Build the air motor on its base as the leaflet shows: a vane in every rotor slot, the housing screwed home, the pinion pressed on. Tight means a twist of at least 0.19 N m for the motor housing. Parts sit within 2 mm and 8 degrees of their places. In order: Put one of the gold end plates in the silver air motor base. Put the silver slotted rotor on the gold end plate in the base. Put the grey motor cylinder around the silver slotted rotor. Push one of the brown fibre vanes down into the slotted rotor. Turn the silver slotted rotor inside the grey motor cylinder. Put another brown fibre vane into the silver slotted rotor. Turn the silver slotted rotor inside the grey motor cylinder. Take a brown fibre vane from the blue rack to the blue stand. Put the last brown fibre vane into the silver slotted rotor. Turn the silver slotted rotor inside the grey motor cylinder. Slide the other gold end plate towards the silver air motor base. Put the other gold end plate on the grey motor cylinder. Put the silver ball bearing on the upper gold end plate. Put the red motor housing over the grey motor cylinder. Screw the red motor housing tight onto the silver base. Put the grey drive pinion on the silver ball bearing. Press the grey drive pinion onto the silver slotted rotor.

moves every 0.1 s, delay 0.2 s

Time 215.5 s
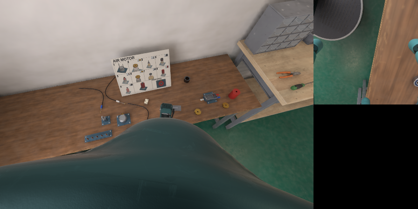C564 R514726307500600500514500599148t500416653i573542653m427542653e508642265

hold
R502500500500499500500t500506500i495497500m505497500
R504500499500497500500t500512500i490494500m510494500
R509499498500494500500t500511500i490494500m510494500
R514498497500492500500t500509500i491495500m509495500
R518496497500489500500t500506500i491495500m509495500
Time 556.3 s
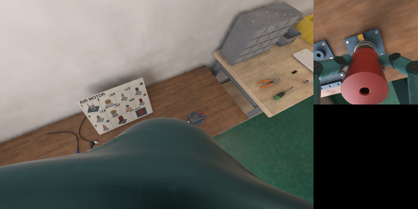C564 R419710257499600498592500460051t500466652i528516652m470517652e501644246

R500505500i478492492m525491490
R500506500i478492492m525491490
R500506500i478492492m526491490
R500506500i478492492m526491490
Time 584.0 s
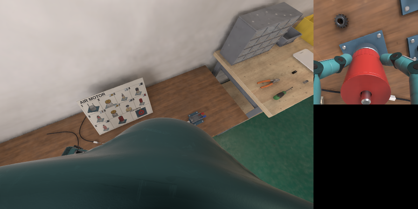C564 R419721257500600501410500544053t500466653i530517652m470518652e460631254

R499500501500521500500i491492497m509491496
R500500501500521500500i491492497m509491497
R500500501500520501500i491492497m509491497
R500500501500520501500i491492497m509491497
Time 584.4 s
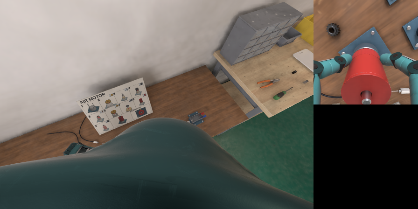C564 R419721257500600501427500568053t500466653i530517652m470517652e463633255

R500500501500520501500i491492497m509491497
R500500501500521500500i491492497m509491496
R500500501500520500500i491492497m509491497
R500500501500520500500i491492497m509491497
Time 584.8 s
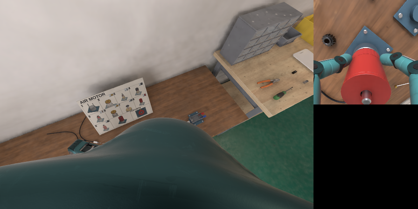C564 R419720257500600500449500586053t500466653i530518652m470517652e468635256

R501500501500520501500i491492497m509491497
R501500501501521501500i491492497m509491496
R501501500501521500500i491492497m509491496
R500501500500520500500i491492497m508491497
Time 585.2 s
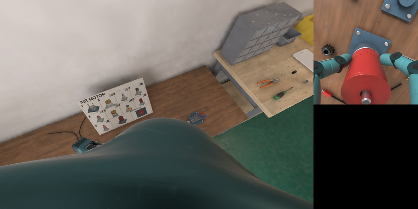C564 R419720257500600500476500597053t500466653i530518652m470517652e473637256

R500500501500520500500i491492497m508491497
R501500501500520501500i491492497m509491497
R501501501501521501500i491492497m509491497
R501501501501520500500i491492497m509491497
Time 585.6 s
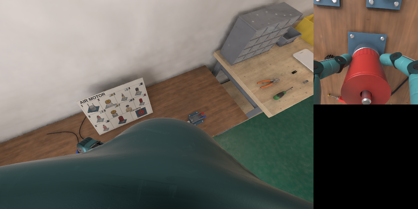C564 R419721256501600500505500600053t500466653i530518652m470517652e478639255

R501500501500520500500i491492497m509491497
R501500501500520500500i491492497m509491497
R501501501501521500500i491492497m508491497
R501501501501520500500t500510497i491492497m508491497
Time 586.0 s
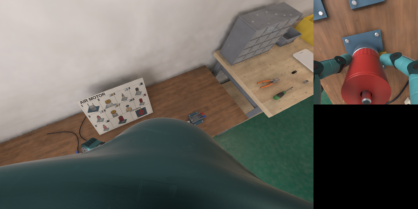C564 R419721257500600500534500594053t500466653i530518652m470517652e484641253

R501500501501519500500i491492497m509491496
R501500501500512500500i492492497m509491496
Ri492492497m508491496
Ri491492497m508491497
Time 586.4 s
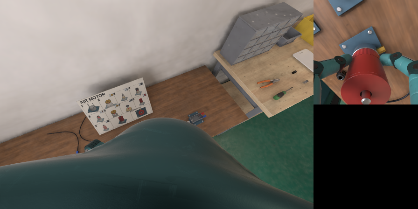C564 R419721257500600500559500581053t500466653i530517652m470517652e489642251

R501501501501500500500i492492497m508491497
Ri492492497m509491497
Ri492492497m509491497
R501500501501501500500i492492497m509491497
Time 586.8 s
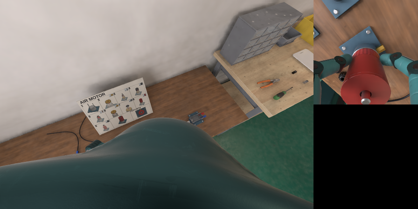C564 R419721257500600500563500578053t500466653i530517652m470518652e490643251

R501500501500507500500i492492497m508491497
R501501500500515500500i492492497m508491497
R501500500501519500500i492492497m509491497
R501500500501520500500i492492497m509491497
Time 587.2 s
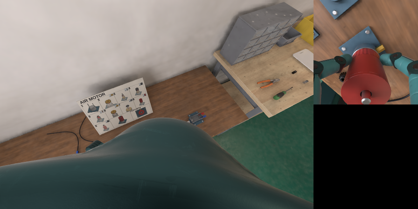C564 R419721257500600500566500575053t500466653i530517652m470518652e491643250

R501501500500520500500i492492497m508491497
R501501500500521500500i492492497m508491497
R502500500500521500500i492492497m508491497
R502500500500520500500i492492497m508491497
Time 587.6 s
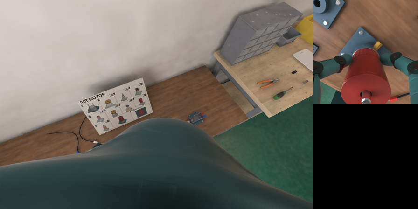C564 R419721257500600500584500554053t500466653i530517652m470518652e494643249

R502500500500520499500i492492497m508491497
R502500500501520499500i492492497m508491497
R502500500501517500500i492492497m508491497
R502500500500514500500i492492497m508491496
